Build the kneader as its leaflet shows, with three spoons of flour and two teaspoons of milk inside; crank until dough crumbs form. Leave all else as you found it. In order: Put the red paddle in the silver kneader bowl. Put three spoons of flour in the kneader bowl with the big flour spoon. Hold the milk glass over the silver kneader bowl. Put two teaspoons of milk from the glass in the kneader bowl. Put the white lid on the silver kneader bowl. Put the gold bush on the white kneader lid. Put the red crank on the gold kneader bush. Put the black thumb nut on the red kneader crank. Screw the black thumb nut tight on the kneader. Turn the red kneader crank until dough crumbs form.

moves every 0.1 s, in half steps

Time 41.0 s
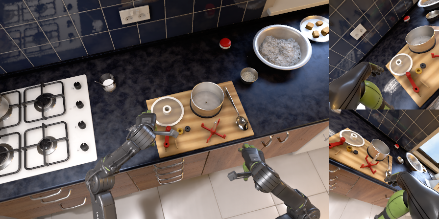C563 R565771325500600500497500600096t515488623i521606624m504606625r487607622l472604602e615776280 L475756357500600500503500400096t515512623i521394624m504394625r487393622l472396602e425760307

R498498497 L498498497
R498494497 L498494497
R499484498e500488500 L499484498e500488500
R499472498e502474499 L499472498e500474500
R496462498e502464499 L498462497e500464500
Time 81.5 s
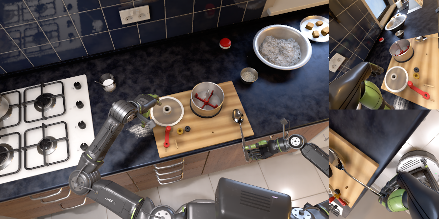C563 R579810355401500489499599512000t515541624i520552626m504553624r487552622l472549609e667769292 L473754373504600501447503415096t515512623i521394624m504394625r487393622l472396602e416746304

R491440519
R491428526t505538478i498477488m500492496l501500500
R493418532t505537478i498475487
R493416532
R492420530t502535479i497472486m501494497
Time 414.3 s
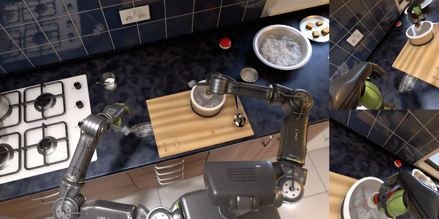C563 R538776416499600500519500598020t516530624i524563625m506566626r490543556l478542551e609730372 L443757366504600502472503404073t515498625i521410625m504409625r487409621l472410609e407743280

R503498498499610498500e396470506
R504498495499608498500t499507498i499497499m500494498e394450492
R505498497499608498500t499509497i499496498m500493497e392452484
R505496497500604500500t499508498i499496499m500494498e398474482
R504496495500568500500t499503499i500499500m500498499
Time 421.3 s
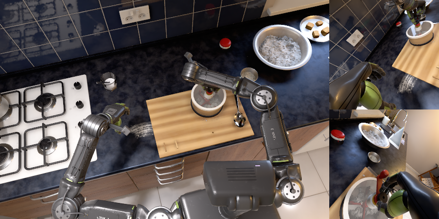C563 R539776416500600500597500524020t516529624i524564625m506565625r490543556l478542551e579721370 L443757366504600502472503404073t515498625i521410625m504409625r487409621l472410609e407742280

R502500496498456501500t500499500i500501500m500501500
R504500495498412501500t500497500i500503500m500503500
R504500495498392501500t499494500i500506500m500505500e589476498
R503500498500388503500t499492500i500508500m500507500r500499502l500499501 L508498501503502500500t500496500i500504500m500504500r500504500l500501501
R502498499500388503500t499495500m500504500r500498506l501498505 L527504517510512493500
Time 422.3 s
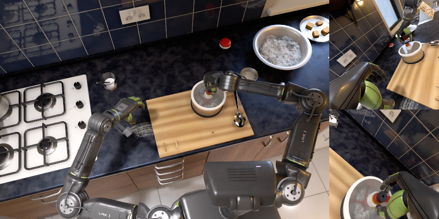C563 R539776416501600499459501591038t515520624i524573626m506573626r490540565l479539558e620722366 L459760377525596516452527417053t515487625i521419625m504418625r487418621l472416609e408749285

R502498499500414503500r500500501 L545508532518524484500t500497500i500505500m500505500r500505500l500504500
R502498499500416503500 L545508532518522484500t500497500i500505500m500505500r500505500l500505500
R500498500501418504500 L545508532517522483500t500494500i500505500m500505500r500505500
R500496500500414503500e485572520 L547508535517524483500t500495500i500505500m500505500r500505500l500504500e516530543
R502496499501410502500e461586528 L552510539519526482500t500496500i500504500m500505500r500505500l500505500
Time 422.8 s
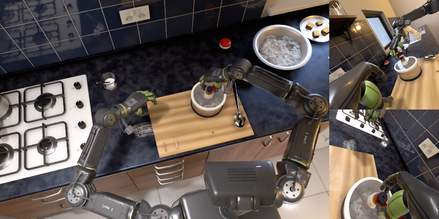C563 R538776416501600500406501533038t515520624i524573626m506573626r490540566l479539560e623735368 L473763387544587524441548435039t515481625i521427625m504426625r488426621l472423609e411757295

R504502499500404500500e433568531 L555512539522526482500t500490500i500504500m500505500r500505500l500505500
R504502499500396500500 L558514540523528481500t500495500i500504500m500505500r500505500l500505500
R501498494498412501500t500511500i500488500m500489500 L558514540522530479500t500492499i500508500m500507500r500507500l500508500
R499494496501456502500t500512500m500488500 L557512542524530478500t500496499i500503500m500502500r500507500l500507500
R500496497502512499500t500502499i500497499m500498499 L557514542522528479500t500497500i500502500m500503500r500503500l500503500
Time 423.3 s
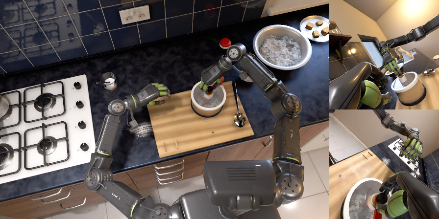C563 R539776416499600499409499460023t515527625i524564626m506565626r490540566l479539560e607744374 L489766399567570525439570464021t515471624i521435625m504435625r488435621l472434609e424771312

R504498499500566497500t500505498i499498498m500498498r500500499l500500499 L558516540520526483500t500497500i500505500m500505500r500505500l500505500
R506498498502594499500t501511497i499496498m500496497r500500497l500500497e581494479 L553514533517522486500t500497500i500504500r500505500l500505500
R502496496501598502500t501514497i499494499m500493498l501500497 L543516523510514490500t500496500i500505500m500505500r500505500l500506500
R499496498501596502500r500500497l501501497 L533516516508508494500t500496500i500505500m500505500r500505500l500504500
R499496498500594500500i499493498m499491497r500500497l501501497 L529518509t500496500i500505500m500505500
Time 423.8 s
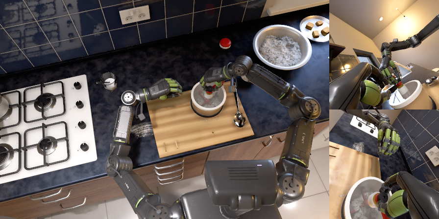C563 R539777416500600499407500536021t515530624i524564625m507567625r490540563l479539556e623742368 L502771407579558520444581485010t515467624i521441625m504441625r488442622l472441609e440778325

R499496498500592500500 L527514507502502499500t500496500
R499498498500594500500r500500497l500500498 L527514507t500498500m500501500
R500498497500598500500l500500498 L531516505t500494498i500504499m500502499
R502496499500600500500m500492497r500501497l500500498 L531516505t500498500i500501500m500501500e514506510
R502496499502604499500 L532518507t500495498i500503499m500502499e515506511
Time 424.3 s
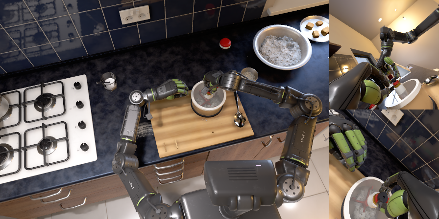C563 R539776416499600499470501595020t516530624i524564625m506566625r490541559l479540553e620736369 L510776409579558520444582486000t516460623i521446625m504446625r488444622l472442609e445780327

R500496497500608497500e414476520 L533516506t501492497i500504498m500502499e520506510
R502498496499610498500t499507498i499496499m500494498r500501498l500501499 L533516506t499502501i500498500m500499500e523506511
R502498496500610500500t499508498i499495499e401472509 L525512504
R504500495499608498500t499507498l500501499e397450497 Li500498501
R504500495499608498500t499509498r499501499l500501499e395440487
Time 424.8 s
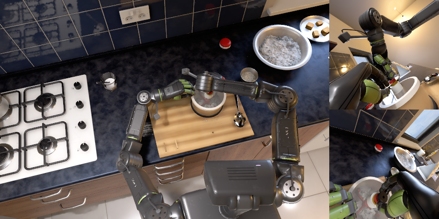C563 R539777416499600499567501575021t516529624i524564625m506566625r490542556l478541551e595727373 L517780411579558520444582486002t515462624i521445625m504445625r488444622l472442609e449782329

R504498495500608497500t499510497i499494498m500493497e392450479
R504498495499584498500t499512497i499493498e414472480
R502498496500540500500i499494498r500501500
Rm499493498
hold
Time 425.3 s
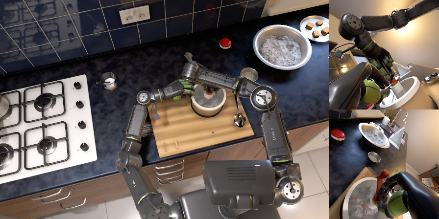C563 R539776417500600500597500524021t515529624i524563625m507566625r490543556l478542550e578720370 L517780411579558520444582486003t515462624i521444625m504445625r488444622l472442609e449782329

hold
hold
hold
L501498494
hold
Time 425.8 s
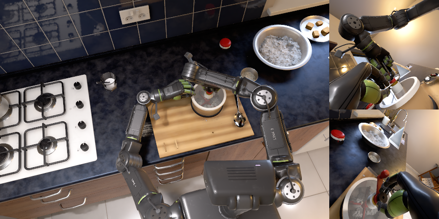C563 R539776417500600500597500524021t515529624i524563625m506565625r490543556l478542550e578720370 L517780411579558520444582486003t515462624i521444625m504445625r488444622l472442609e449782329

hold
hold
hold
hold
hold
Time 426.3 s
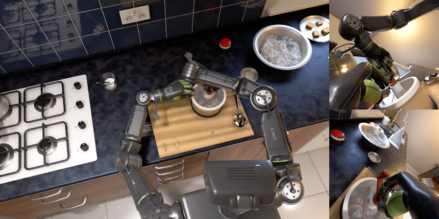C563 R539776417500600500597500524021t515529624i524563625m506565625r490543556l478542550e578720370 L517780411579558520444582486003t515462624i521444625m504445625r488444622l472442609e449782329

hold
hold
hold
hold
hold
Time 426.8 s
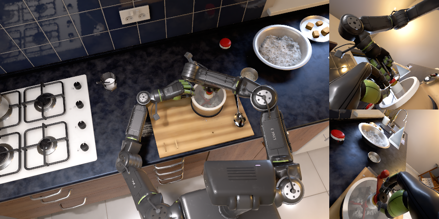C563 R539776417500600500597500524021t515529624i524563625m506565625r490543556l478542550e578720370 L517780411579558520444582486003t515462624i521444625m504445625r488444622l472442609e449782329

hold
R502498496498500501500t500507498i499497499m500497498 L503496498
R502498496498494501500t500501500i500499500m500499500
R502500496498456501500t500498500i500502500m500502500 L503496498
R502500496498412501500t500496500i500504500m500504500 L503496498
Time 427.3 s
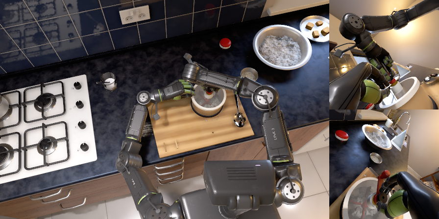C563 R539776417500600500593500536023t516527624i524564625m506566625r490543556l478542550e581719370 L517780411579558520444582486003t515462624i521445625m504445625r488444622l472442609e449782329

R502498496498392501500t499493500i500508500m500508500r500499502l500499501e589474498 L506496498
R502498496500388503500t499493500i500507500m500506500r500498504l500499503
R500498497501388502500t499496500r500497505l501498506
R500500497501388502500t500499500r500499506e601508489 L500498500
R499500496498390501500l500500502
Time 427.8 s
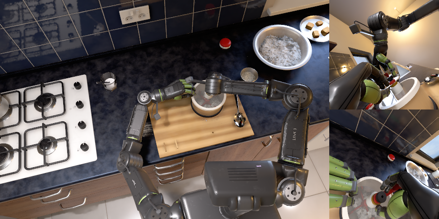C563 R539777416500600500517500599038t515520624i524572625m506573625r490540562l478539556e607716367 L518779411579558520444582486003t515462624i521445625m504445625r488444622l472442609e449782329

R499498496498390501500r500501503l500500502
R500498497501400502500r500500502
R500498497502410503500r500500502e551536493 L500498497
R499496498500414503500l501500502
R497496500500416503500r500499501
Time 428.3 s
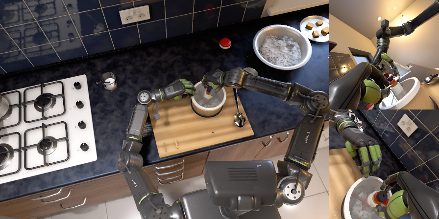C563 R539777416501600499432501573038t515520624i524573625m506573625r490541565l478539558e624725365 L518779411579558520444582486003t515462624i521444625m504445625r488444622l472442609e449781329

R499498498500418503500e504556512
R499496498500416503500e485574520
R499496498501410502500e461584528
R500498497500402500500e432570532
R500500497500396500500
